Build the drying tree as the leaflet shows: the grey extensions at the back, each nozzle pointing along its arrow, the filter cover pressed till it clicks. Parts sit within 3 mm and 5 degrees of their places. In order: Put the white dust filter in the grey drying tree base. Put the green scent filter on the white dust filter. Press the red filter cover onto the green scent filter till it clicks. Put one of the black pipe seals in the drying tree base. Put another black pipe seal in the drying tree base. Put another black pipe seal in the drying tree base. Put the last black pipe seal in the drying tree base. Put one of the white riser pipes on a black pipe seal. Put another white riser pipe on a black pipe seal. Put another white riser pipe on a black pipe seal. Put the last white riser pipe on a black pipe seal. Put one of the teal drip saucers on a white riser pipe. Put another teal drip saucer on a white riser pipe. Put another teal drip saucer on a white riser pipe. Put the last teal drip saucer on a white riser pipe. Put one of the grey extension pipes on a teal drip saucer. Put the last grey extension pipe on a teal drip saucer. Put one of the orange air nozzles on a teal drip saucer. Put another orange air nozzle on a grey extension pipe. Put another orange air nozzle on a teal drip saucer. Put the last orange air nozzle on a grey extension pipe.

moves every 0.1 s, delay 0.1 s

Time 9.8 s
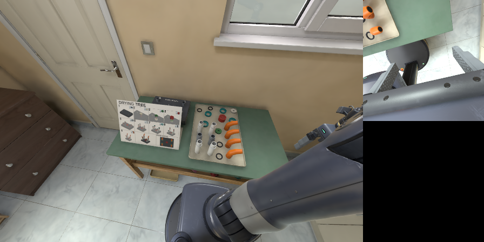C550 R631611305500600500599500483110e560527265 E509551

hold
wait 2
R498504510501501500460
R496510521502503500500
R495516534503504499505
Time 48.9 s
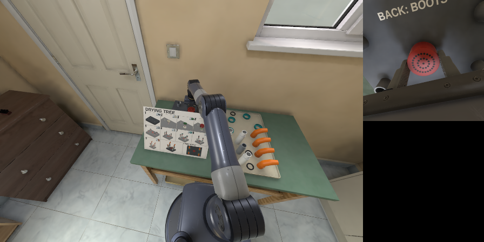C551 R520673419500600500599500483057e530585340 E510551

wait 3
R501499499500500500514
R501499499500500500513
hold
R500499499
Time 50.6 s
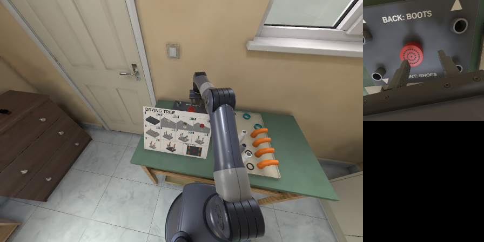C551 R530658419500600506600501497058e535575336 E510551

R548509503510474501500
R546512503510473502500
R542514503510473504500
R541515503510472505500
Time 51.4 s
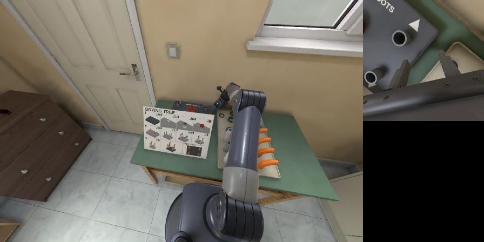C551 R568671422474594524570501572058e561576334 E510551

R536525500506477507500
R529528500504482506500
R518524500502489503500
R508518499501496501500
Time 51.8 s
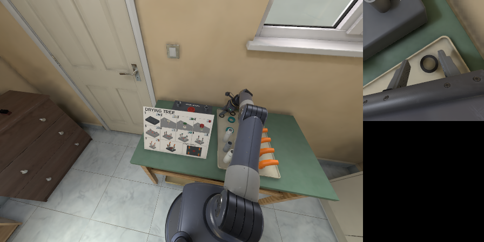C551 R583682422458589520544501590058e575597337 E510551

R502509499
hold
R500499500500500500500
hold
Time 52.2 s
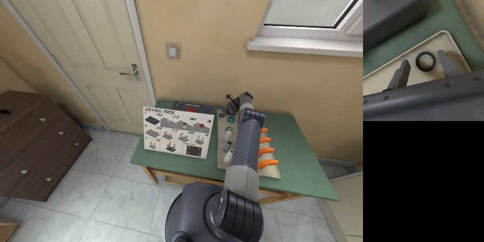C551 R584686422457588520542500591058e577604338 E510551

hold
R499499499
hold
R500500499
R500503499
R500505499
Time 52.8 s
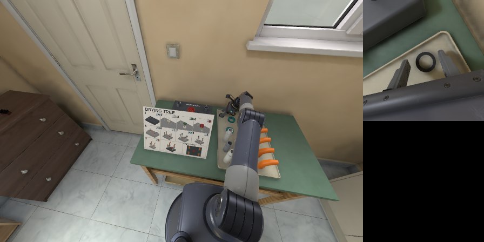C551 R584686422457588519542500591058e577605338 E510551

R500504500
R500504500
R500505499
R500504499
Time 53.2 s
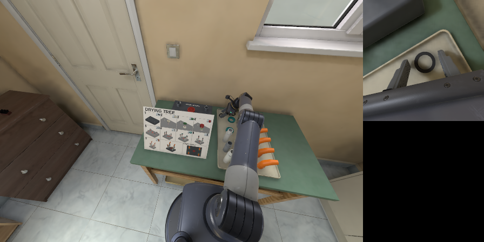C551 R584688423457588519542501591058e577607338 E510551

hold
R500500499
R500500499501500500479
hold
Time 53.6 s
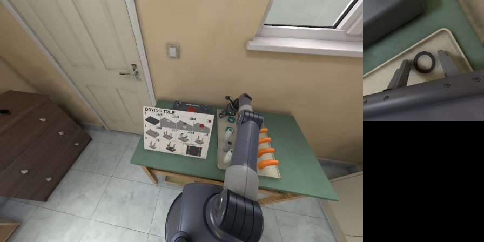C551 R584690422457588519542501591058e577608338 E510551

R500498499500500500500
hold
hold
hold
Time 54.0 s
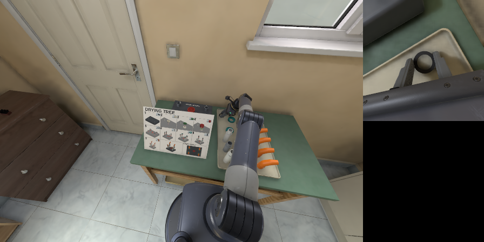C551 R584690422457588520542500591040e577608338 E510551

R500499500500500500496
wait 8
R499500499
hold
hold
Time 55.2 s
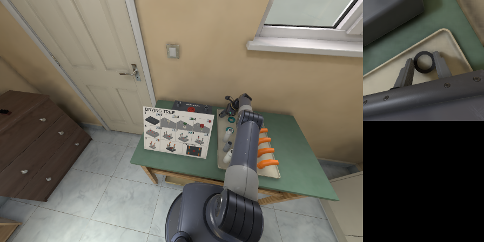C551 R584690423457588519542500591040e577608338 E510551

R500488499
R499476499
R495467500500501500500
R489464501500503500500
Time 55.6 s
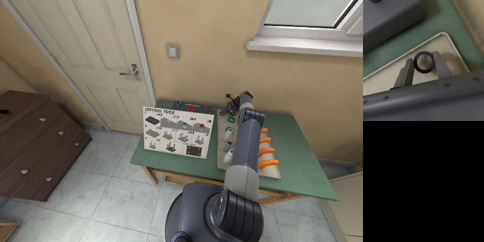C551 R584683423457588520542500591040e577604338 E510551

R479464503500506500500
R469467505500509500500
R460473508500511500500
R454477509500514500500
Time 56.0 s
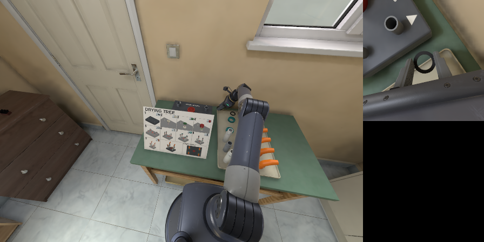C551 R573669425460588524552500585040e571588336 E510551

R452483509500515500500
R450485510500516500500
R450488511500517500500
R449490510500517500500
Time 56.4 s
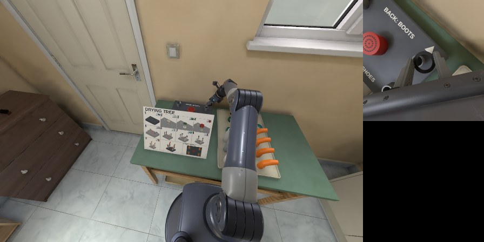C551 R551662430467588533571500571040e558575335 E510551

R449491510501517500500
R449491511501517500500
R449492510500516500500
R451494509500514501500
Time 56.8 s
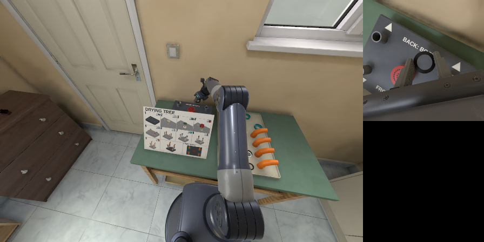C551 R529658435477588541586500550040e544571334 E510551

R455502508500512501500
R462509507500509500500
R476513505501505500500
R490514502501503500500
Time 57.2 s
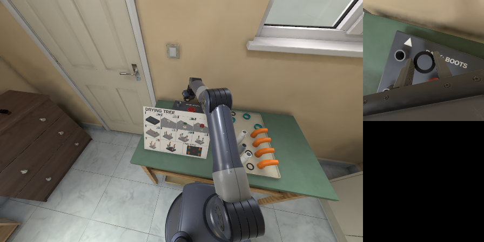C551 R511660439483588544593500536040e532575335 E510551

R498508500
R500502498
hold
hold
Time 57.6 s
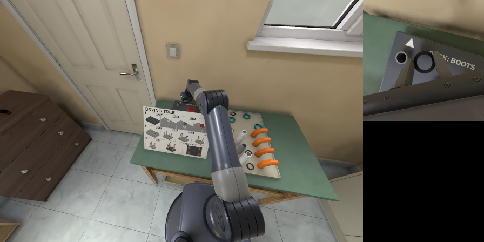C551 R509664439484588544594500534040e530577336 E510551

hold
hold
R502499500
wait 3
R491500499
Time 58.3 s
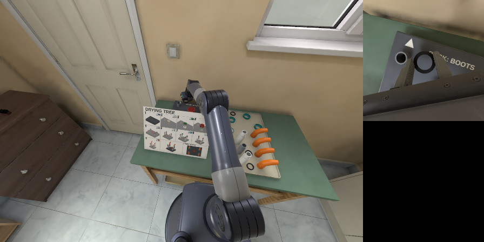C551 R509664440484588544594500534040e530577336 E510551

R480501500
R473504500
R472505500
R477506500
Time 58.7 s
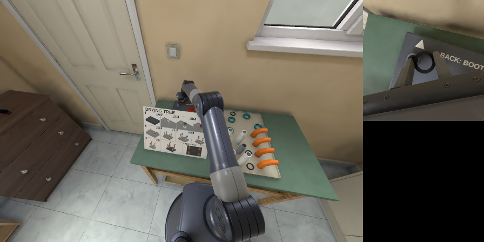C551 R500665440484588544594500534040e526580337 E510551

R485504500500500501500
R494504499
R498504499
R500507499
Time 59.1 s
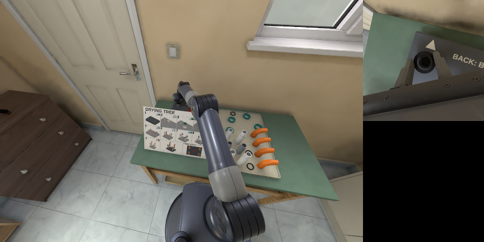C551 R495668440484588544594500534040e522583337 E510551

R501509499
R501512499
R501514499
R501512499
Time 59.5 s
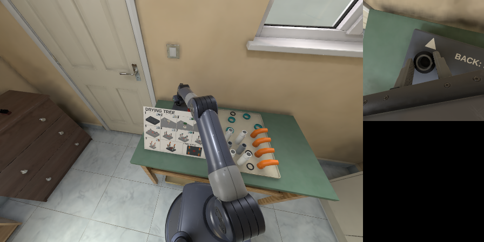C551 R495673440483588544594500534040e522586338 E510551

R501509499
hold
hold
hold
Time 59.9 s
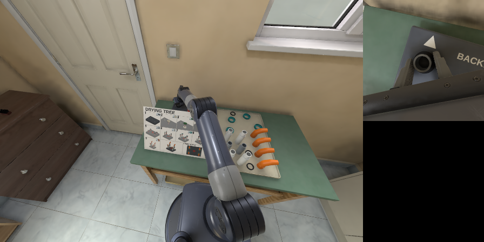C551 R495676440483588544594500534040e522588339 E510551

R500499499500500500516
hold
hold
hold
hold
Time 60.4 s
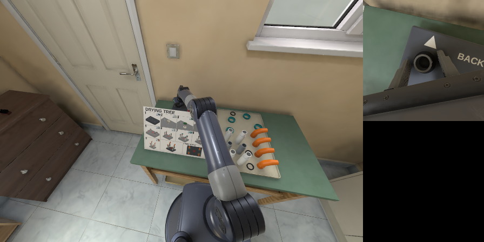C551 R494676440484588544594500534056e522589339 E510551

hold
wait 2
R501488499
R503475499
R511464497500499500500
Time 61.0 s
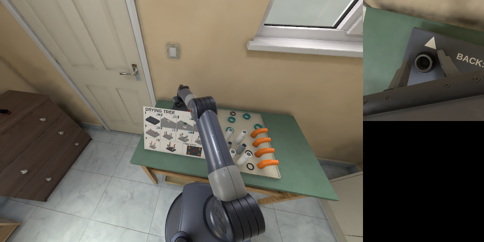C551 R495673440484588544594500534056e522587339 E510551

R522461493499499499505
R535466489498498499500
R545474486498498499497
R550482483497497499500
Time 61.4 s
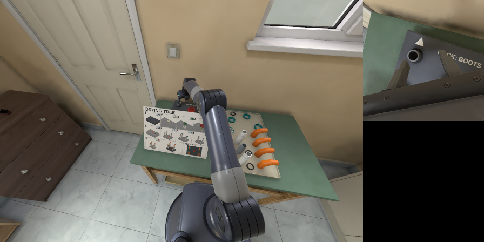C551 R506658437484589542593500537060e527575335 E510551

R551488480497497499500
R551493478497497499500
R552495477497497498500
R551497475496496498500
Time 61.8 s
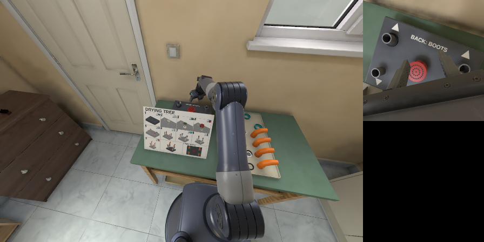C551 R528654429483591538591500541058e538565330 E510551

R550499473496496498500
R549500471496496498500
R547499469496496498500
R546499467496497498500
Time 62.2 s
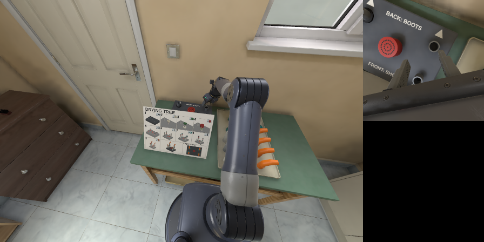C551 R550654417483593532589500546058e549558325 E510551

R544499466496497498500
R544499463497496498500
R542499462497496498500
R541499460496496498500
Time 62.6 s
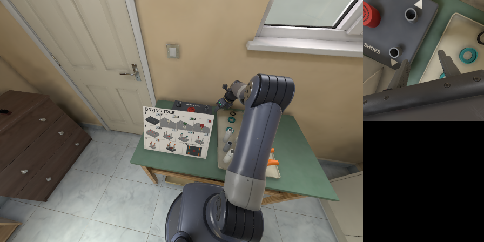C551 R569653402484595526586500551058e558552318 E510551

R539499459496496497500
R537499457496496497500
R536499455496496498500
R534499454497496498500
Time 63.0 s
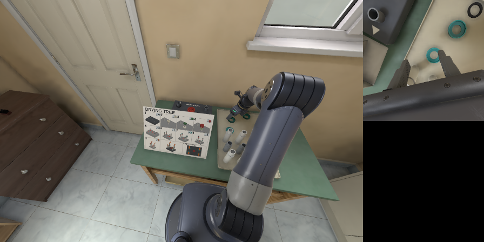C550 R586653384486597520583500556058e565547310 E510551

R533499453497497497500
R530501453497497497500
R529503452497497498500
R527506451497497498500
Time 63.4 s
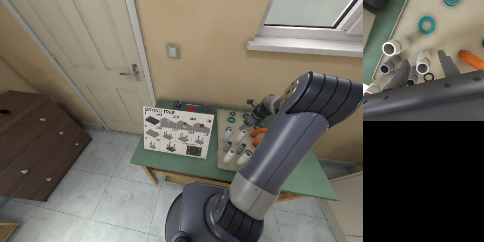C550 R600654363488598516579500561058e570542300 E510551

R525510452497497498500
R521518455497497498500
R518528461498498498500
R511538476
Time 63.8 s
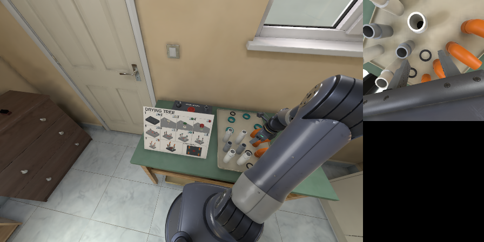C550 R610660343490599512577500564058e575540293 E510551

R505546488
R501546496
R500543499
R500533500
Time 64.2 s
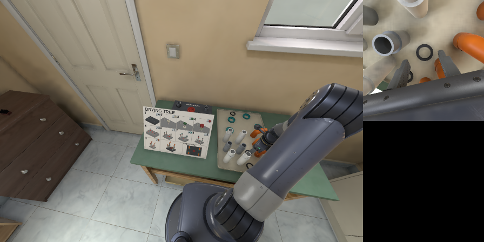C550 R612679338491599511576500564058e584548298 E510551

R500522500
R500510500
hold
hold
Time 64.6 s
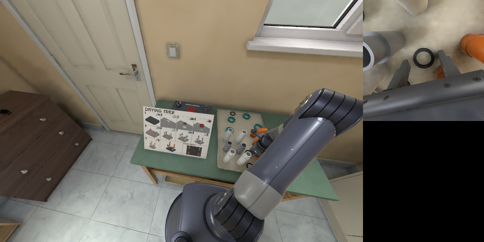C550 R612688338491599511577500564058e589554303 E510551

hold
hold
R499500500
R498500500
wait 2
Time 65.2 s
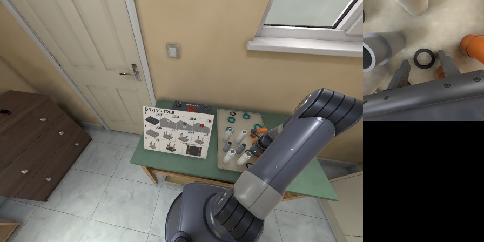C550 R611688338491599511577500564058e589554303 E510551

hold
R500501500
R500503500
R500505500
R500505499
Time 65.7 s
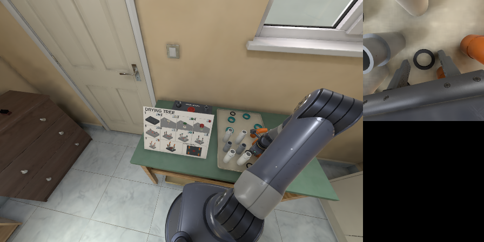C550 R612689338491599511577500564058e589555304 E510551

R500504499
hold
hold
R500499500499500500479
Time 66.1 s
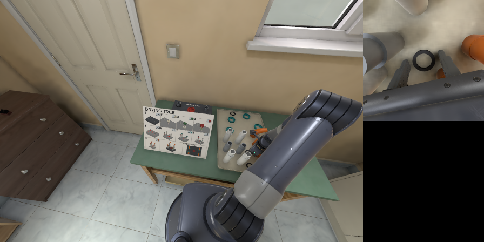C550 R612691338491599511577500564058e590556304 E510551

hold
hold
hold
hold
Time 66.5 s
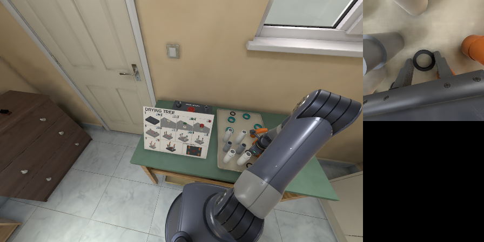C550 R612690338491599510577501564042e590556305 E510551

hold
R500500499501500500493
R500500499501500500504
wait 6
R499489499
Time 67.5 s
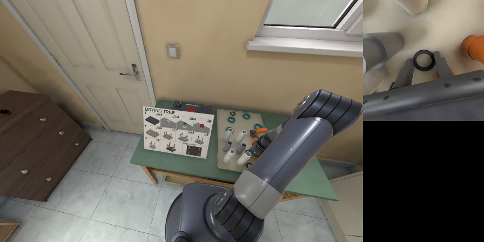C550 R612690338491599511577500564042e590556304 E510551

R499477499
R500463500
R500453500
R499448499
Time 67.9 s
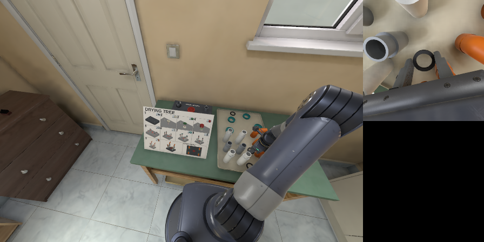C550 R612678338491599511577500564042e586550300 E510551

R498449501
R495454508499501500500
R490460518499503500500
R481470529500505500500
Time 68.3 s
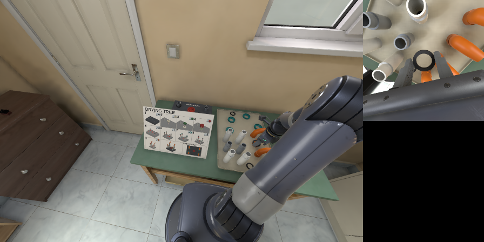C550 R610657341492599510577500563042e576539291 E510551

R475479537500506500500
R471487541500507501500
R469493542501508501500
R467497541501509500500
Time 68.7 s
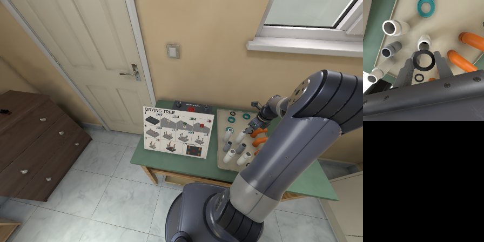C550 R599649357492599511583501555042e568537294 E510551

R466500539501510500500
R464502538501510500500
R462502537501510500500
R460503535500510501500
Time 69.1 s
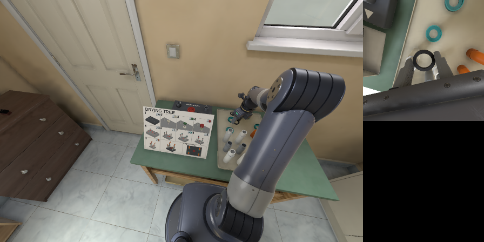C550 R584649375495599512591500542042e562540302 E510551

R460503533500510501500
R459503531501511500500
R457503529501511500500
R456503527501511500500
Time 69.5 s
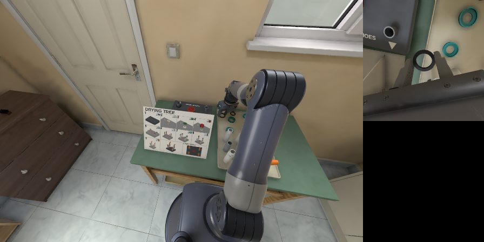C551 R566651390497599513596500527042e554545311 E510551

R455503525500511501500
R453503522500511501500
R453503520501510500500
R452503518501510500500
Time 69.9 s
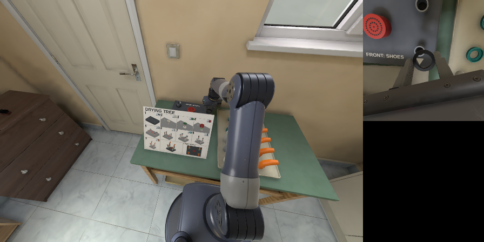C551 R545653401499599513599500510042e545551318 E510551

R451503516500510500500
R451503514500509501500
R450503513501508501500
R449504511501508500500
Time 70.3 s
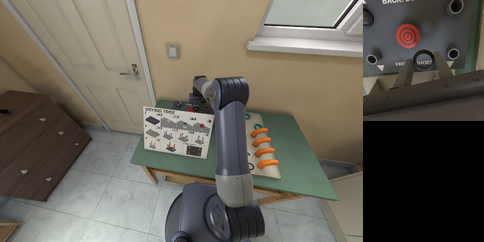C551 R524654408501599514600500496042e534557324 E510551

R451507508500508500500
R457513506500506501500
R465517504500505501500
R478518502
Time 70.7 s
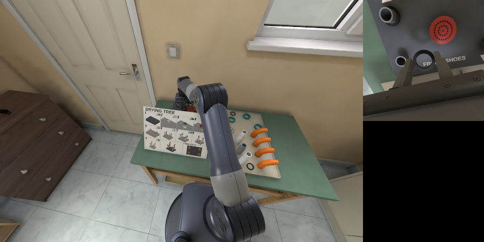C551 R503659412502599513599500485042e523565328 E510551

R490515500501501500500
R498508499
hold
hold
